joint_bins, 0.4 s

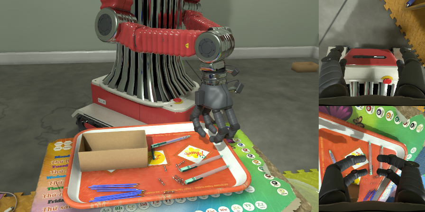R joints 22 14 1 94 11 -88 22, 502 -350 320, 12 -5 -99, 91 -39 13, 21, tips 18 -19 131, 18 18 131, -18 18 131, -18 -18 131. L joints 10 -5 -37 92 -10 -87 127, 326 -9 266, -1 0 -100, 0 -100 0, 126, tips 18 74 147, 18 -74 147, -18 -74 147, -18 74 147. Torso joints 140. Camera 757 -922 703, -54 72 -43, 79 61 1

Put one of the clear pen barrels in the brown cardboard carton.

129 127 127 117 127 139 127 44 128 128 128 128 128 128 128 128 128 128 128 128 128 128 128 128 128 128 128 255 128 128 128 128 128 128 128 128 128 128 128 128 128
